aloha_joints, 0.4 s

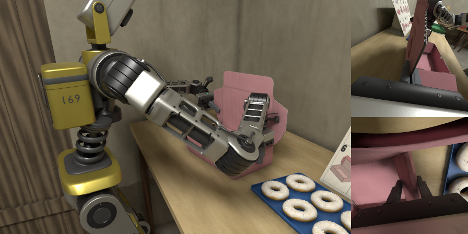R joints 44 34 -45 91 -126 96 -144, 484 -202 46, 6 7 -100, 3 -100 -7, 39. L joints 55 32 -56 61 127 -69 -85, 544 79 141, 0 -94 -35, -100 0 -1, 2. Torso joints 426. Base. Camera -119 -773 477, 43 84 -32, 88 -47 -5
[0.960, 0.552, -0.978, 1.071, 2.225, -1.200, -1.491, 0.02, 0.764, 0.597, -0.793, 1.581, -2.203, 1.679, -2.512, 0.36, 0.426, 0.000, 0.000, 0.000]

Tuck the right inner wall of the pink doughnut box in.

[0.962, 0.545, -0.981, 1.065, 2.225, -1.204, -1.491, 0.00, 0.809, 0.554, -0.848, 1.480, -2.247, 1.690, -2.539, 0.21, 0.426, 0.000, 0.000, 0.000]
